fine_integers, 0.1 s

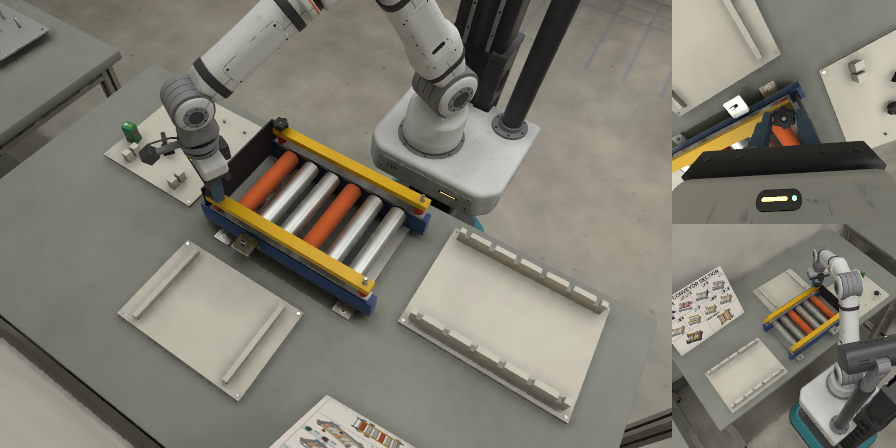R 555 -243 948, 0 0 -100, -38 -93 0, 34. Base. Camera 910 269 1722, -46 -29 -84, -56 83 2
55476,-24323,94834,30819,-6045,73,3385,0,0,0

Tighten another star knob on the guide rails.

55562,-24382,94812,28553,-13140,111,2186,4,3,2
